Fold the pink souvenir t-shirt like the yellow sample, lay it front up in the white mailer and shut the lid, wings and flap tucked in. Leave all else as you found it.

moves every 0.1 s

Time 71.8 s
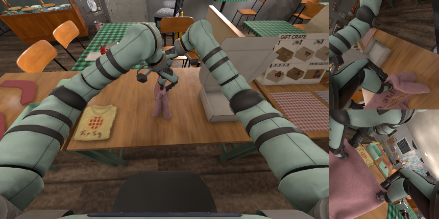C556 R497581359478596516402479495003t512527605i518543606m501543605e566571299 L502582329480597517402480496003t512474605i518460605m503458606e427566301 E500547

B500483500
B500469500
B500456500
B500448500
B500447500
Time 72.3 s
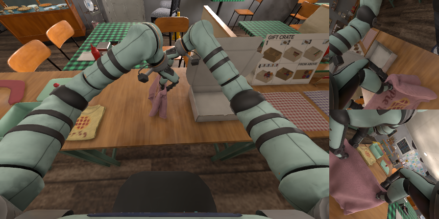C556 R498581359478596516402479495003t512527605i518543606m501543605e563571299 L502582329479596516402480496003t512474605i518460605m503458606e424566301 E500547

B500451499
B500460499
B500475500
B500490500
hold
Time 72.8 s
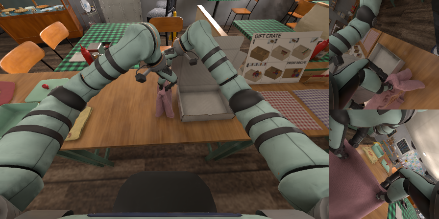C556 R496581359478596516402479495003t512527605i518543606m501543605e564571300 L500582329479596517402480496003t512475605i518460605m503458606e424567301 E500547

hold
hold
hold
hold
hold
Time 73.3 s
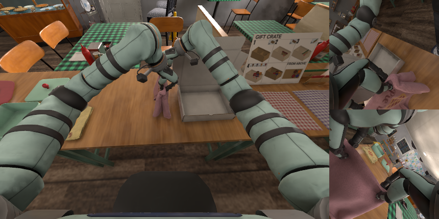C556 R497581359478596516402479495003t512527605i518543606m501543605e565571299 L501582329480596516402480496003t512475605i518460605m503458606e426566301 E500547

hold
hold
hold
B500495500
B499483500
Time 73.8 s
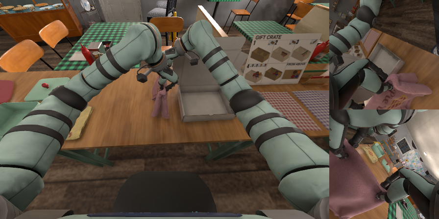C556 R498581359479596516402479495003t512527605i518543606m501543605e567571299 L502582329480597516402481496003t512475605i518460605m503458606e427566301 E500547

B499469500
B498457500
B497448500
B498445500
B498447500
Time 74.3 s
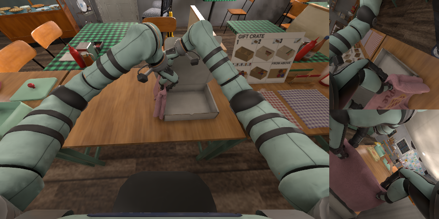C556 R497581359478596516402478495003t512527605i518543606m501543605e562571300 L501582329479596517402480496003t512475605i518460605m503458606e423566301 E500547

B498454500
B498465500
B499480500
hold
hold
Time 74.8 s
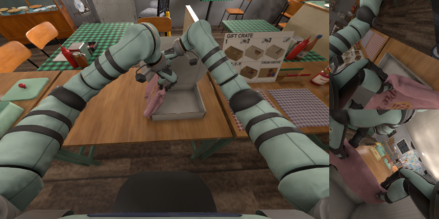C556 R496581359478596516402479495003t512527605i518543606m501543605e564571300 L500582329479596517402480496003t512475605i518460605m503458606e424567301 E500547

hold
hold
hold
hold
hold
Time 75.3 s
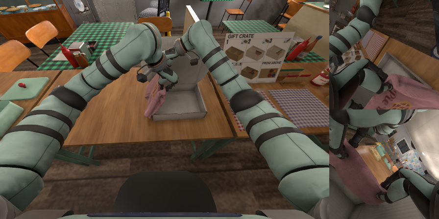C556 R497581359478596516402479495003t512527605i518543606m501543605e565571299 L501582329480596516402480496003t512475605i518460605m503458606e426566301 E500547

hold
hold
hold
hold
hold
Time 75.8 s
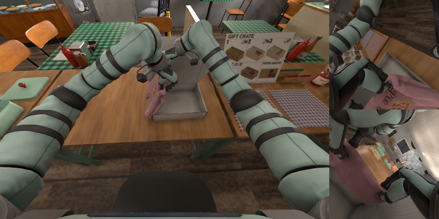C556 R497581359478596516402479495003t512527605i518543606m501543605e566571299 L501582329480597516402480496003t512475605i518460605m503458606e426566301 E500547

hold
hold
hold
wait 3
R502500501500500501500 L501499501500500502500
R504502504500500503500 L503500504500500503500
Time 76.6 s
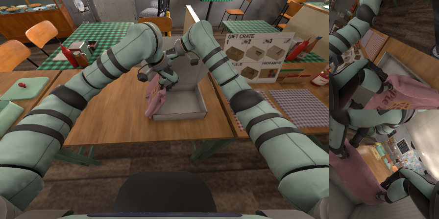C556 R498582360477596516403478495003t512527605i518543606m501543605e566571299 L502583330478596516402478496003t512475605i518460605m503458606e427566301 E500547

R505503505500500504500 L504502505500500503500
R505503505500500503500 L505503505500500503500
R506503505500500503500 L505502504500500504500
R506503504500500503500 L505503503500500504500
R507504502500501503500 L507504502500500503500
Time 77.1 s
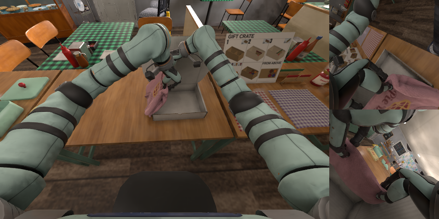C556 R501584363471594515404471495003t512527605i518543606m501543605e566573299 L504585333472595516404472496003t512475605i518460605m503459606e432564302 E500547

R508505501500501503500 L507504502500500503500
R509506502500500504500 L508505502500500504500
R509507502500500505500 L509506501500500504500
R509508501500500504500 L510507501500500504500
R510508500499500504500 L511509500500500504500
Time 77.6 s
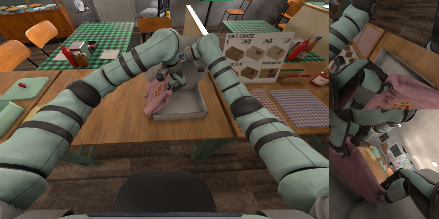C556 R505589365464592515407464495003t512527605i518543606m501543605e568577297 L509590334464592515407465496003t512475605i518460605m503459606e439563303 E500547

R511508500499499504500m503489494 L512510500500500504500
R512510500499499504500 L512510500500500505500
R512510500499500505500t505534484 L511510500499500505500
R511509500500500504500 L511510499499500504500
R510509500500500503500 L511509499500500503500
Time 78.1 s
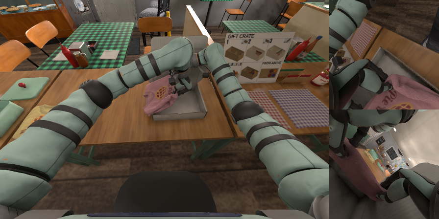C556 R512595365456589513410456495003t512528605i518543606m505544606e570581295 L516596335456589513410457497003t512475605i518460605m503459606e448563302 E500547

R510508500499500503500 L510509499
R510509499 L509509499500500502500
R510510499500500502500 L509509500500499502500
R510509499500500502500 L509509500500499502500
R510508499499500502500 L510510500500500502500
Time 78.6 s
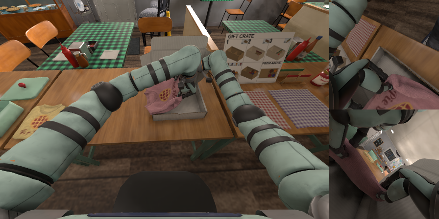C556 R517601366452587512412452496003t512528605i518543606m505544606e572583293 L521602335453587512412453496003t512475605i518461605m503459606e456564301 E500547

R510508499499500502500 L510509500500500502500
R509508499500500502500 L508507499500500502500
R505504499 L504503499
L501500498
L499498498
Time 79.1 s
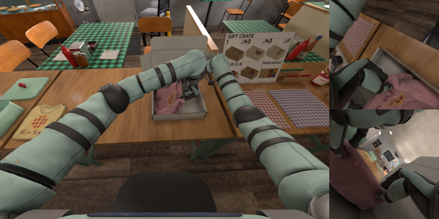C556 R521604366450586512413450496003t512528605i518543606m505544606e573584293 L524605335451586512413451497003t512475605i518461605m503459606e461565300 E500547

hold
R499498498 L499498499
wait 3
R500499498 L499499499
R504503499500499500500 L503503499
R508506499 L508506499
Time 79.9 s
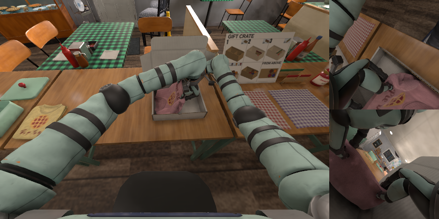C556 R522605366450586511413450495003t512528605i518543606m505544606e573584293 L525606336451586512413451497003t512475605i518461605m503459606e462565299 E500547

R510507499 L511508499
R511508498 L511508498
R510508498 L510508498
R509507498 L509507498
R509507498500500500500 L509507498
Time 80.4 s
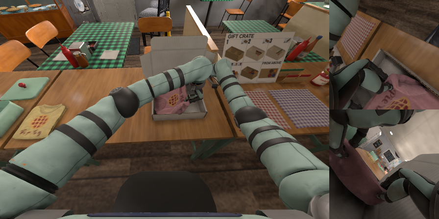C556 R528610366450586511414450495003t512528605i518543606m505544606e574584292 L531612335451586511413451496003t512475605i518461605m503459606e469566296 E500547

R509507498 L509506499e513494496
R509507499500500498500 L508506499500500498500e510494497
R508506500499500497500 L507505499500500497500e507498497
R507506499499500497500 L506506499500499496500e506499497
R507506497500500496500 L506506499500499496500e506500497
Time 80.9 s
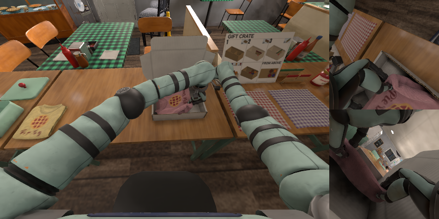C556 R533616367452587510412452496003t512528605i518543606m505544606e574582293 L536616336454588511411454496003t512475605i518461605m503459606e474564295 E500547

R507505497500500496500 L506505498500500496500e506500497
R507505498500500496500 L506506498500500497500e506500498
R506504499500499496500 L506506499500500497500e506499497
R505505499500499497500 L506504500500500496500e506500497
R503501498500500498500 L503501500
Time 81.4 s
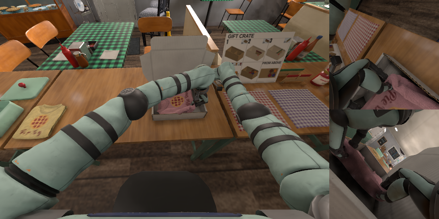C556 R537619367458590510409458495003t512528605i518543606m505544606e574580294 L541620336459591510409459496003t512475605i518460605m503459606e476564293 E500547

R500499497
hold
hold
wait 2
L498498498
R498497497
